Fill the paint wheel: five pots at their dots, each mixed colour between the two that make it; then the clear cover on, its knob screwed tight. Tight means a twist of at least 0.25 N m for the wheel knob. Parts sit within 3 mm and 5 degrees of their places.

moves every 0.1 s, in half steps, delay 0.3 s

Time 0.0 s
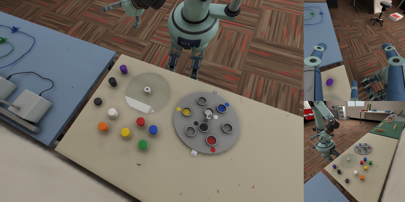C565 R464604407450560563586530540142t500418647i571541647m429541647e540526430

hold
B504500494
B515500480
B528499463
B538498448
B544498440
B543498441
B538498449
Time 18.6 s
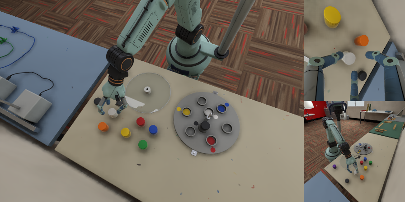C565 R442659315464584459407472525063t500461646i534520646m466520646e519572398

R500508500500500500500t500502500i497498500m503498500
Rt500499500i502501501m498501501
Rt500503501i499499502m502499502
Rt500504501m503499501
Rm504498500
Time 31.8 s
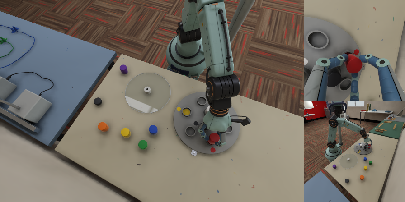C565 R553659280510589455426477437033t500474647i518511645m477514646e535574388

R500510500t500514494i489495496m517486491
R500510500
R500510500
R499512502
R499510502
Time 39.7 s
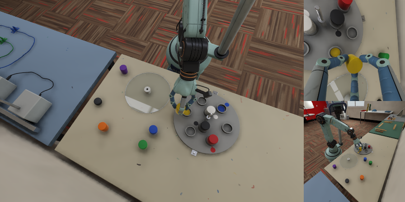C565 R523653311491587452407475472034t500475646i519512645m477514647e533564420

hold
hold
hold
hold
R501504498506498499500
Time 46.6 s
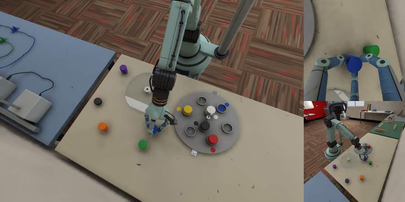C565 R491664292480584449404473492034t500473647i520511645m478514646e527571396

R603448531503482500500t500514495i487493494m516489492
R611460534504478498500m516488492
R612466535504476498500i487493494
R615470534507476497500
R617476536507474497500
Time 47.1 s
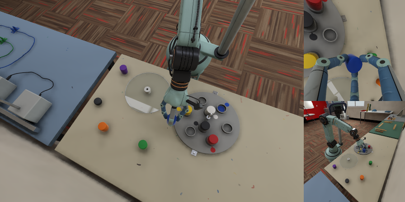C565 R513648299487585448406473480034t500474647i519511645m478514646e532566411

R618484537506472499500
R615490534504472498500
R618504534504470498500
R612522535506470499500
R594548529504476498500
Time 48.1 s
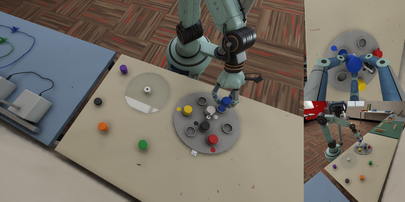C565 R569652316509588453425476439034t500474647i519511645m478513646e529565419

hold
hold
R501500498503500500500
R502504497507500500500
R501508496513500502500
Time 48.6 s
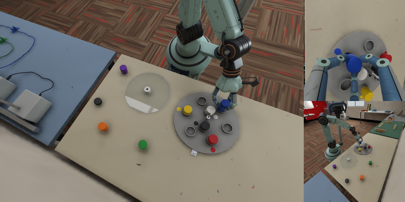C565 R571659317511588454425476438034t500474646i519512645m477513646e530565416

R501510496513500502500
R501510498507500500500
R500510500
R500510500
R500510500
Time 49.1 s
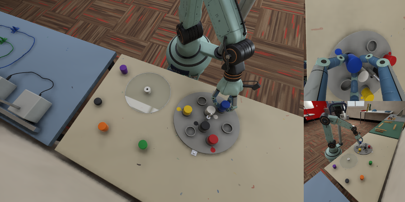C565 R571661316510592461426481436034t500474646i519512645m477513646e532566412

R500510500
R500510500
R500510500
R500510500t500511496i491495497m513489494
Rt500504499i497498499m505496498
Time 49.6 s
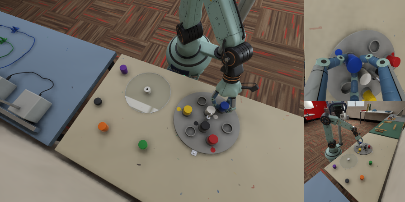C565 R571664316510592462426481436034t500474646i519512645m477513646e532566410

Rt500499500i501500500m499500500
Rt500497500i502501500m498501500
Rt500496500i504503500m496502500
Rt500492499i509505500m493504499
Rt500494500m494503500
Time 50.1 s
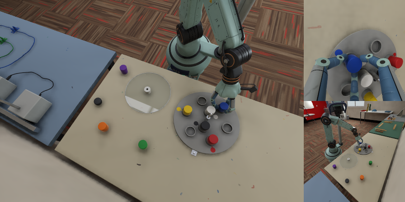C565 R571665316510592462426481436037t500472647i520512646m476514647e533566409

Ri506503501m497502500
Ri503501501
hold
Ri501500500
hold
hold
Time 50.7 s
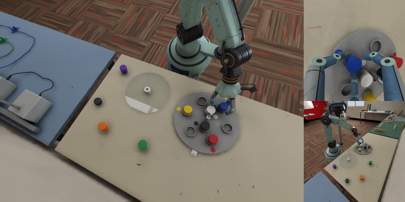C565 R571665316510592462426481436054t500464647i530517647m470518646e533566409

R500474500
R494444498502502501500
R475428497502506501500
R455428495500512500500
R426446490497518500500
R403466485497524500500
R388484485497528500500
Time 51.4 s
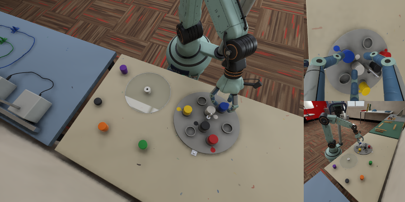C565 R567653316509592462424481438054t500464647i530517646m470518646e531566414

R384496484497530500500t500499500i502501500m498500500
R384504484496528502500
R385508486493528503500t500498500i502501500m498501500
R384512484492528504500
R384514484495528504500t500498500i502501500m498501500
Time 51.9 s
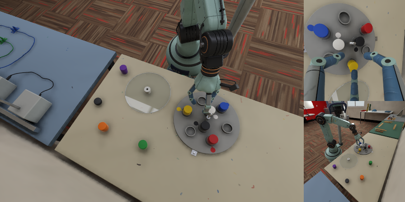C565 R539647312500591458411481458055t500464647i531518647m469518646e531565420

R384514484495526504500
R382514483492526504500t500498500i502501500m498501500
R383516486494524505500
R385516486494522505500i501501500m499501500
R384516484494522505500
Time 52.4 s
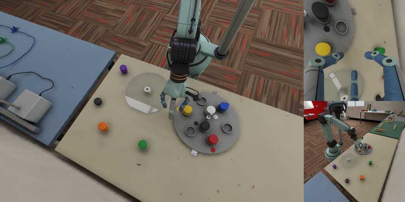C565 R508649308488588455404478482060t500462647i533519647m467519646e533565417

R384516484494522505500
R384516484495520504500
R383518486497520505500
R382518483497518505500
R385514483497516505500
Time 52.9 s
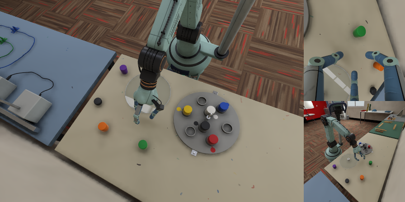C565 R476653303476585454403475503063t500460647i534520647m466520646e529568405

R385514486498516503500
R390512486499516502500
R412510487499512502500
R434508490500508503500
R466504496
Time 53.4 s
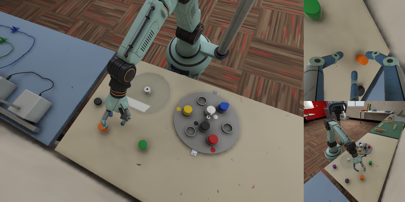C565 R445657299468584456405474519063t500460647i534520647m466520646e517575392

R488502499499502502500
hold
hold
R496520495499500502500t500501500i499499500m501500500
R494540491t500505499i495497499m505497499
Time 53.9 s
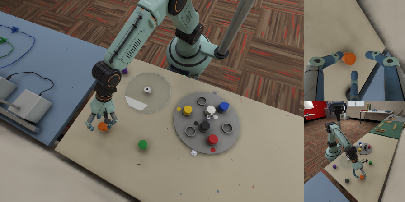C565 R433658298465584458407473524063t500460647i534520647m466520646e510581386

R495548494499500502500t500504500i496498500m504498500
R498542499t500505499i495497499m505497499
R500524500t500500501i500500501m500500501
Rt500505499i494496499m506497499
Rt500499501i501500501m499500501
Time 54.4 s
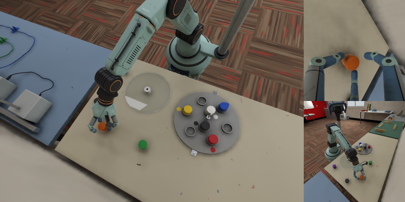C565 R432666297464583458407472524055t500464646i531518646m469518646e508583384

Rt500505500i496498500m504498500
Ri497498501m503498501
Rt500505500i496498500
Rt500505500i496497500m504498500
Rt500505500i495497500m505497500
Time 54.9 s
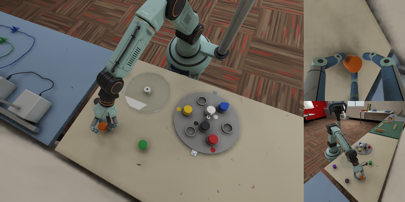C565 R432668296464583457407472524047t500468647i527516647m473516646e508584384

Rt500501500m501499500
Rt500499500i495498500
Rt500506498i494497497m507495497
Rt500512496i489494495m514492494
Rt500512496i490494495m514492494
hold
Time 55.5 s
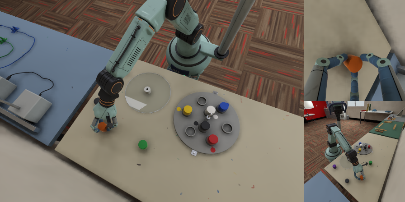C565 R432667296464583457407472524039t500472647i522512647m475515647e508584384

R503500500m512491495
R517488500500498500500
R536476498500496500500
R567472495500490500500
R595476493501482498500
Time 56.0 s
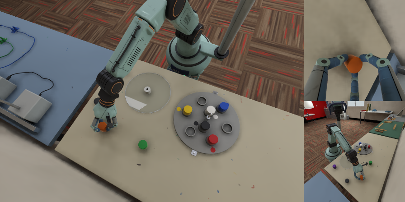C565 R432667296464583457407472524035t500474647i520511646m477515647e508584384

R609480494504472498500t500511496i491495496m513489494
R615482493506464499500t500512495i489494495m514488493
R618484492507458497500t500514494i488493494m516487492
R618486492507452497500i488493494m517487492
R616488491505450496500
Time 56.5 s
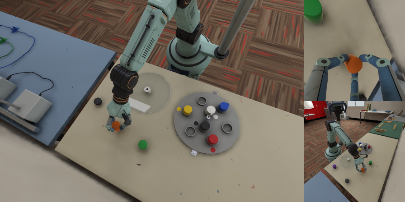C565 R452661295470584454405472511034t500474647i520511646m477514647e517577390

R616488491505450496500
R619488491504450498500
R616490491502450497500
R616492491502450497500
R619494491502452497500
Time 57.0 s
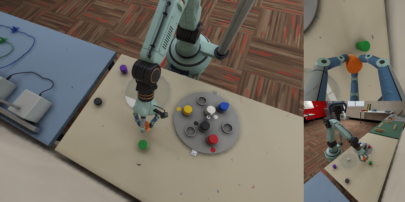C565 R485658293492586450409473468034t500474646i519511645m477514647e525571397

R616498491502460497500
R612504490501466498500i489494495m516486491
R588512493500476497500
R557518496500486497500
R528514498
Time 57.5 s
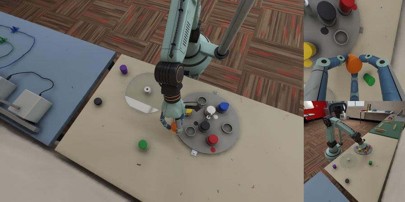C565 R517656291514588454431475433033t500474646i519511645m477514647e529570398

hold
hold
R500500500500498500500
hold
hold
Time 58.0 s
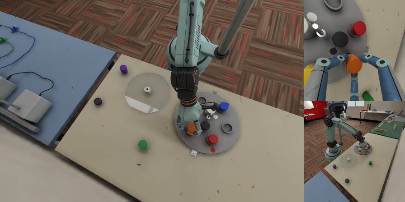C565 R531659290520587456439475425034t500474646i519511645m477514646e530570397

Ri490494496m516486492
R501502498506500502500
R502508497513500506500
R505510496514500508500
R504510498
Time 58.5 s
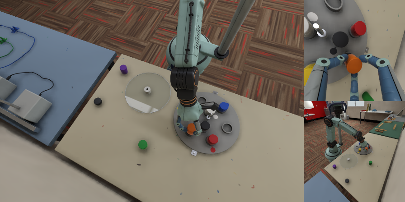C565 R532659290520588456440476424034t500474646i519511645m476513647e530571397

R501510498503500502500
R500510500
R500510500t499514494i491494496
R500512500
R500512500
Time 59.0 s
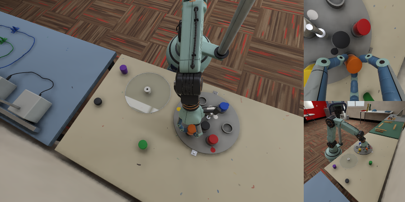C565 R532662290516592464441479422034t500474646i518511645m476513647e530572393

R500510500
R499508502t499514495i492494497m516487492
R499506502t500507498i496497499m508494497
Rt500499500i500501500m499500500
Rt500498500i502501500m498501500
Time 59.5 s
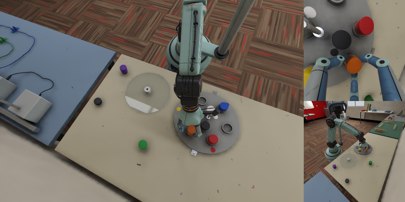C565 R532665290516592464441479422034t500474646i519511645m476513647e530573391

Rt500496500i503502500m496502500
Rt500492500i510506500m493504500
hold
Rt500496500m497501500
Ri503502501
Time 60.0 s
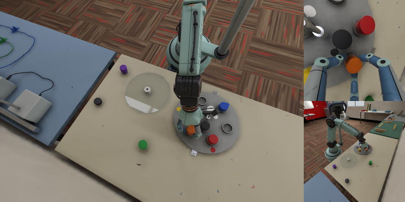C565 R532666290516592464441479422041t500470647i522512646m474515647e530573391

hold
hold
R500470500
R501436498
R501408498
R500394500
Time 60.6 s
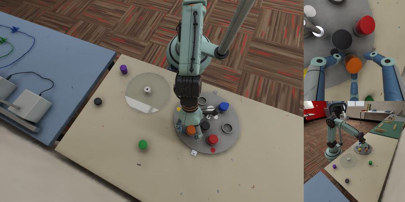C565 R532665290516592464441480422054t500465647i530518647m469517647e530573391

R500408500
R500432500
R501466498
R500490500
hold
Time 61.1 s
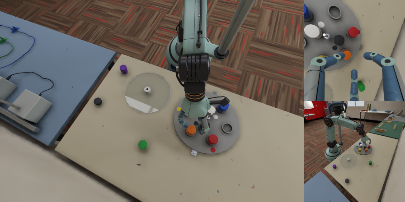C565 R532641290516592463441479422054t500465647i530518647m469517647e531570398

hold
B500500499
B500500490
B500500475
B500500465
B500500470
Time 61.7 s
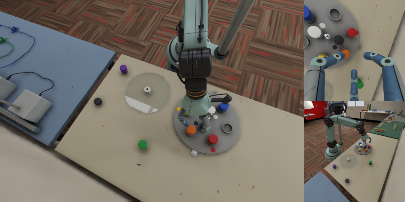C565 R532638290516592463440479422054t500465647i530518647m469517647e531570398

B500500486
R500500500
hold
hold
hold
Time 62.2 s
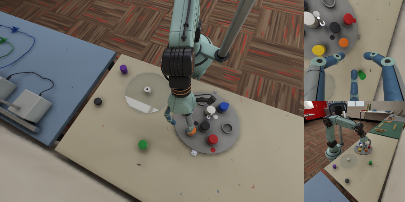C565 R520638291513592462434480428054t500465647i530518647m469517647e528570399

hold
R483502520500504500500
R465504544500510500500
R448506566500516500500
R438510581500520500500
R434514588499528502500
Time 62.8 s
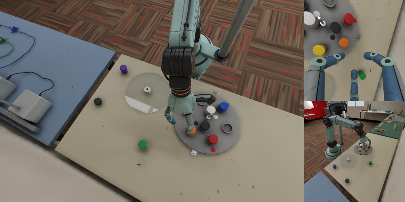C565 R519638292512592462433480428054t500465647i530518647m469517647e528569400

R432516589499536502500t500499500i502501500m499501500
R432516589499544502500
R432518587498548503500t500497500i503501500m498502500
R432518589496550502500i502501500
R432518589496550502500t500497500i503501500m497502500
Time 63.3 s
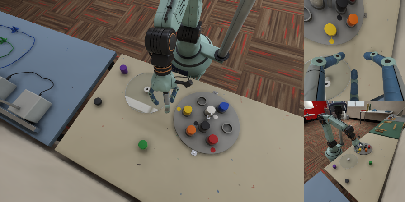C565 R502641314503591459419478446055t500465647i530518647m469517647e533565417

R430520590495552504500i502501500
R431520588495554504500
R431520588495554504500
R431520588495554504500
R432520587497552505500
